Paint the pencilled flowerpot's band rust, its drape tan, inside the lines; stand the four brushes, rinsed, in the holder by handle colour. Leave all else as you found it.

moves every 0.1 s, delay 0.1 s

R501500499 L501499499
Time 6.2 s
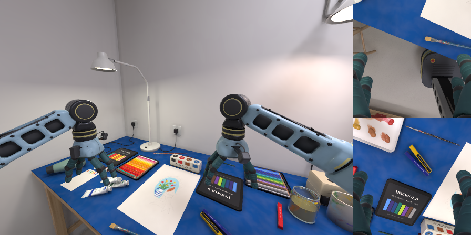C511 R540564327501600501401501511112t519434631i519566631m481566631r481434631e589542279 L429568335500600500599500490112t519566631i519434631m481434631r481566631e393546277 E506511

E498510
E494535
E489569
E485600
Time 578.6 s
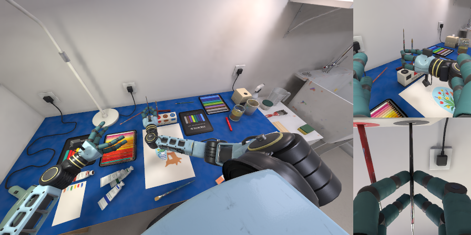C549 R459635380476502597403497477002t519491631i519508631m481509631r481491631e542615301 L430613325556500583583499444112t519566631i519434631m481434631r481566631e401603203 E466549

R501507499
R501506499
R501506499
R501507499
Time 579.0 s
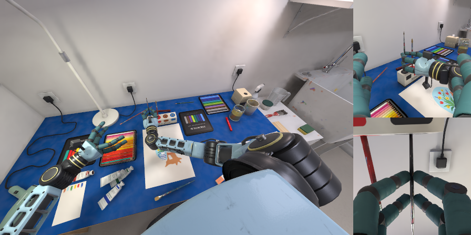C549 R459637380477502597403497477002t519491631i519508631m481509631r481491631e541615300 L430613325556500583583499444112t519566631i519434631m481434631r481566631e401603203 E466549

R501507499
R500507499
R500507499
R500506499
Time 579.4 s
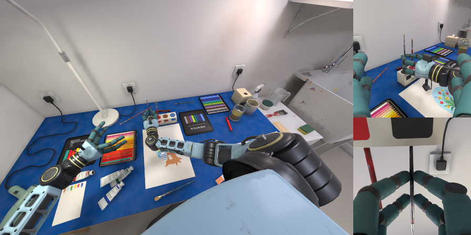C549 R459640380477502597403497477002t519491631i519508631m481509631r481491631e540615300 L430613325556500583583499444112t519566631i519434631m481434631r481566631e401603203 E466549

R501506500
R501506500
R501506500
R501506500
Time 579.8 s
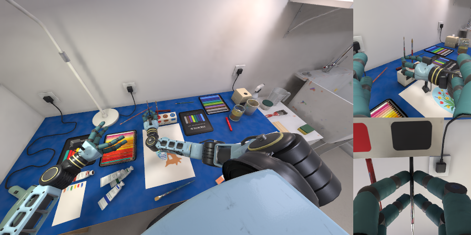C549 R459642380477502597403497477002t519491631i519508631m481509631r481491631e539615300 L430613325556500583583500444112t519566631i519434631m481434631r481566631e401603203 E466549

R501504500
R501503500
hold
hold
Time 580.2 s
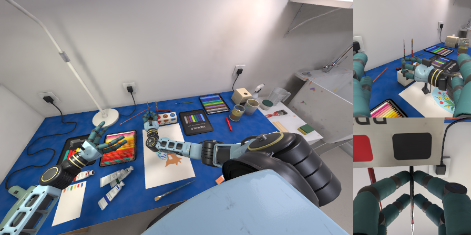C549 R459644380477502597403497477002t519491631i519508631m481509631r481491631e538615300 L430613325556500583583499444112t519566631i519434631m481434631r481566631e401603203 E466549

hold
Rt500502499i500496498m500496498r500504498
R501500499t500501500i500499500m500499500r500501500
R502500499t500499500i500501500m500501500r500499500
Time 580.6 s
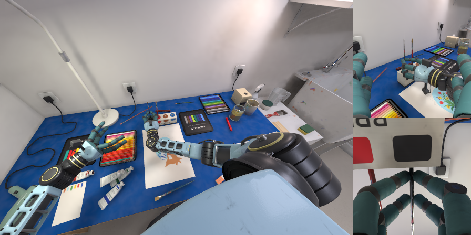C549 R459644380477502597403497477002t519491631i519508631m481509631r481491631e538615300 L430613325556500583583499444112t519566631i519434631m481434631r481566631e401603203 E466549

Rt500497500i500503500m500503500r500497500
Rt500495500i500505500m500505500r500495500
Rt500495500i500506500m500505500r500495500
Rt500497500
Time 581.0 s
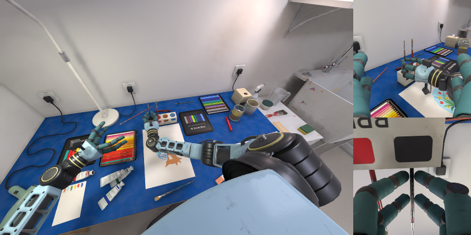C549 R459644380476502597403497477009t519487631i519512632m481513631r481487631e539615300 L430613325556500583583499444112t519566631i519434631m481434631r481566631e401603203 E466549

Ri500502500
hold
hold
hold
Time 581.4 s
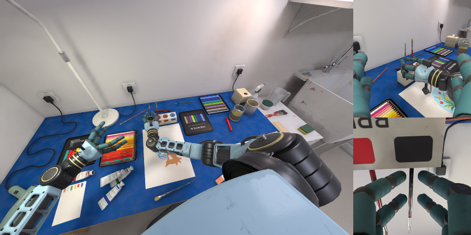C549 R459644380477502597403497477014t519485631i519515632m481515631r481485632e539615300 L430613325556500583583499444112t519566631i519434631m481434631r481566631e401603203 E466549

hold
hold
hold
R501499497
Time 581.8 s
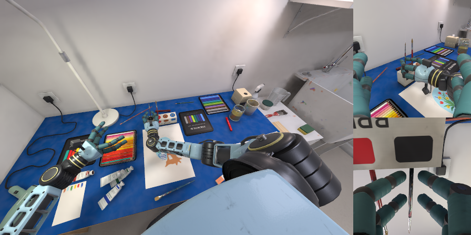C549 R459644380477502597403497477014t519485631i519515632m481515631r481485632e539615300 L430613325556500583583499444112t519566631i519434631m481434631r481566631e401603203 E466549

R502499494
R504498489
R505497484
R506494480e512503496
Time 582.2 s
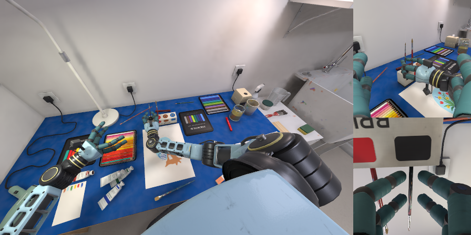C549 R460644378476502597403497477014t519485631i519515632m481515631r481485632e541616299 L430613325556500583583499444112t519566631i519434631m481434631r481566631e401603203 E466549

R506493477
R507491477
R506490479
R505489483
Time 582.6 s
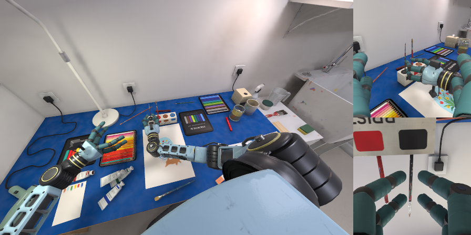C549 R462642370476502597403497476014t519485631i519515632m481515631r481485632e546617297 L430613325556500583583499444112t519566631i519434631m481434631r481566631e401603203 E466549

R504489486
R503491490
R501494493
hold
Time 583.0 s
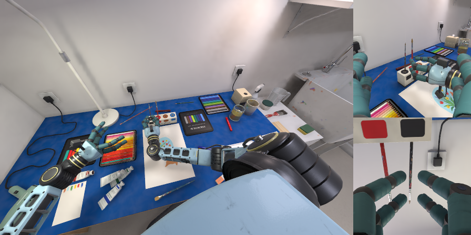C549 R463639366476502597403497477014t519485631i519515632m481515631r481485632e548617295 L430613325556500583583499444112t519566631i519434631m481434631r481566631e401603203 E466549

R500498498
hold
hold
hold
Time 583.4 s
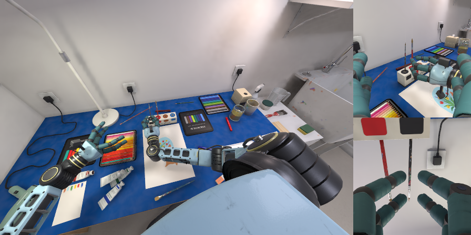C549 R462638365476502597403497477014t519485631i519515632m481515631r481485632e548618295 L430613325556500583583499444112t519566631i519434631m481434631r481566631e401603203 E466549

R501497500 L501497499
R501490500e499491501 L501491499e500491501
R501481500e499482501 L501481499e500482501
R501473499e499474501 L501473499e500474501
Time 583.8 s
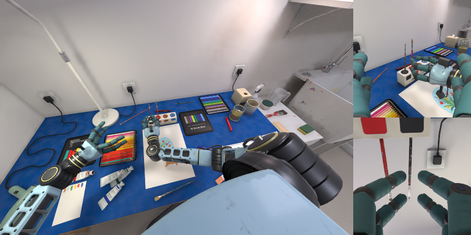C549 R462637365477502597403497477014t519485631i519515632m481515631r481485632e548615295 L430612325556500583583499444112t519566631i519434631m481434631r481566631e400601203 E466549

R501470499e500472501 L501471499e500472501
R501472499e499472501 L501473499e500473501
R501480500e498478500 L501480500e501479502
hold
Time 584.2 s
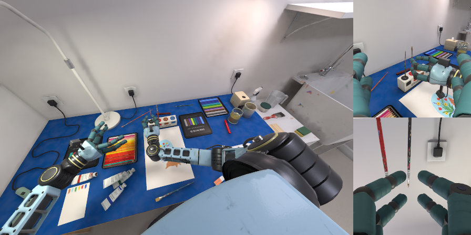C549 R462633364476502597403497476014t519485631i519515632m481515631r481485632e548612295 L430608324556500583583500444112t519566631i519434631m481434631r481566631e400597202 E466549

hold
hold
hold
R501499499
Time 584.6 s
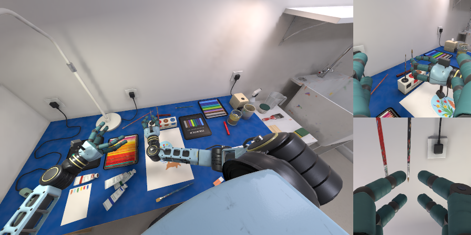C549 R463636363474502596404497474014t519485631i519515632m481515631r481485632e550616296 L431611322554500584584499446112t519566631i519434631m481434631r481566631e405601199 E466549

R506503496496502504500
R514511491487507512500e505502495
R525522481475513522500e511503491 L501499499
R535535467463520531500e516504487
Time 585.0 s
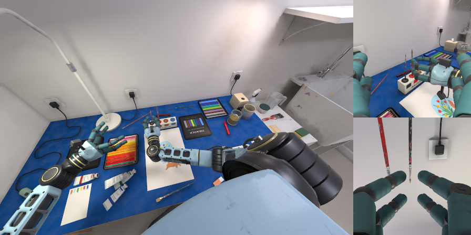C549 R465638362477508597403488478014t519485631i519515632m481515631r481485632e552616294 L432611322554500584584499446112t519566631i519434631m481434631r481566631e405601199 E466549

R542545449453527537500e521505481
R545551428445533539500e525505477
R543548406439537536500e527504475
R540538389436538530500e527502474
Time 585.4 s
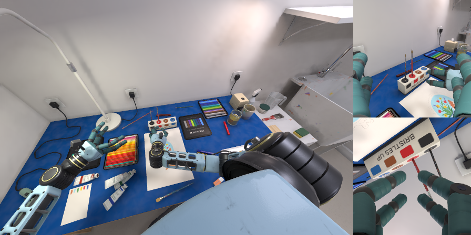C549 R479654344493553584416451524014t519485631i519515632m481515631r481485632e561618287 L432611322554500584584500446112t519566631i519434631m481434631r481566631e405601199 E466549

R536521380437536521500e526501475
R533504381442531513500e523499477
R529490393450524506500e520498480
R525483414460517501500e515498484
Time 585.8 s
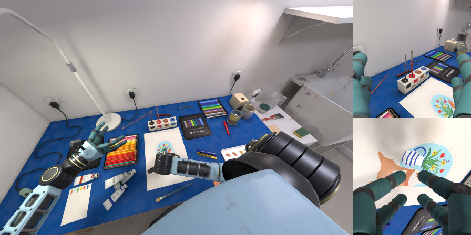C549 R492662305498595531448472581014t519485631i519515632m481516631r481485632e570617279 L431611322554500584584500446112t519566631i519434631m481434631r481566631e405601199 E466549

R518484441472511499500
R511489467e504499495
R505495486492503499500
hold
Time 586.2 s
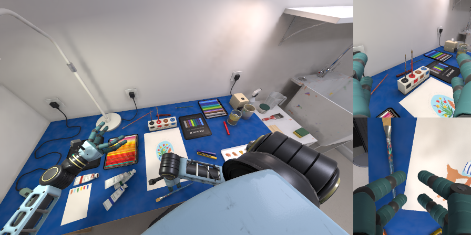C549 R498657285501600502459499591014t519485631i519515632m481516631r481485632e573617277 L431611322554500584584500446112t519566631i519434631m481434631r481566631e405601200 E466549

hold
hold
hold
Rt500496501i500504501m500504501r500496501
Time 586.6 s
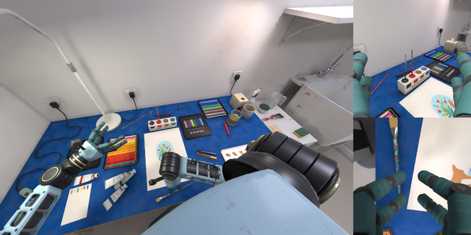C549 R498657285501600500460501591014t519485631i519515632m481516631r481485632e573617277 L431611322554500584584499446112t519566631i519434631m481434631r481566631e405601199 E466549

Rt500482504i500518504m500518504r500482504
Rt500464503i500536503m500536503r500464503
Rt500460500i500542499m500541500r500456499
Rt500467496i500536496m500535496r500465496
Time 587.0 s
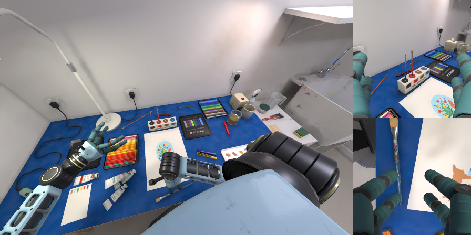C549 R498657285501600500460501591062t519459635i519538636m481538636r481462636e573617277 L431611322554500584584499446112t519566631i519434631m481434631r481566631e405601199 E466549

hold
hold
hold
R502503497t500501499i500499499m500499499r500501499
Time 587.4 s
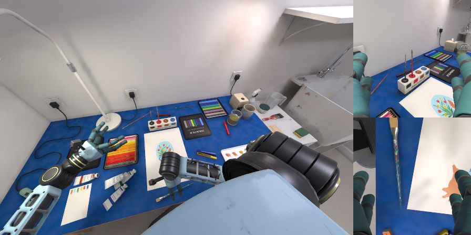C549 R498657285501600500460501591112t519435631i519565632m481565631r481435632e573617277 L431611322554500584584499446112t519566631i519434631m481434631r481566631e405601199 E466549

R504506494t500512500i500488500m500489500r500511500
R507512490t500512500m500488500
R509518487t500512500i500489500m500488500r500511500
R510524486t500511499i500490499m500489499r500510499
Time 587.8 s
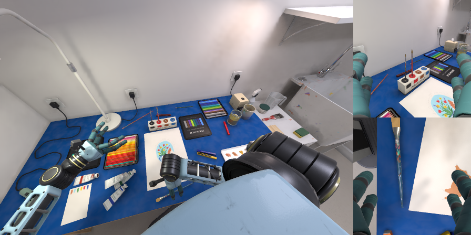C549 R499660283501600499460501591094t519446631i519556632m481555631r481444632e575616275 L431611322554500584584499446112t519566631i519434631m481434631r481566631e405601199 E466549

R510527486t500512495i500490499m500489497r500510499
R508525488t500512489i500490495m500488491r500511494
R507522491t500517483i500488488m500485485r500513487
R504516494t500514485i500483482m500485483r500516482
